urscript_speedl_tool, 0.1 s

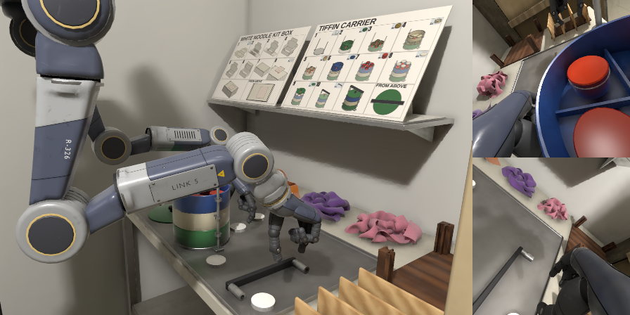R 107 338 625, 0 100 0, 83 0 55, 29, tips 15 17 124, 15 77 126, 6 44 74, -10 40 66, -21 39 59. L 6 399 932, -9 99 -11, -81 0 59, 45, tips 15 -4 125, 15 -85 121, 7 -44 74, -10 -40 66, -21 -39 59. Base. Camera 1240, 0 23 97, 100 0 0

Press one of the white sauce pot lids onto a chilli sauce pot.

speedl(in_tool([0.000, 0.000, 0.000, 0.00, 0.00, 0.00]), a=5) # right
rq_move(179) # right
set_thumb([0.000, 0.000, 0.000]) # right
set_index([0.000, 0.000, 0.000]) # right
set_middle([0.000, 0.000, 0.000]) # right
set_ring([0.000, 0.000, 0.000]) # right
set_little([0.000, 0.000, 0.000]) # right
speedl(in_tool([0.000, -0.003, 0.017, 0.00, 0.00, 0.00]), a=5) # left
rq_move(142) # left
set_thumb([0.002, -0.036, -0.038]) # left
set_index([0.000, 0.000, 0.000]) # left
set_middle([0.000, 0.000, 0.000]) # left
set_ring([0.000, 0.000, 0.000]) # left
set_little([0.000, 0.000, 0.000]) # left
set_base([0.000, 0.000, 0.00])
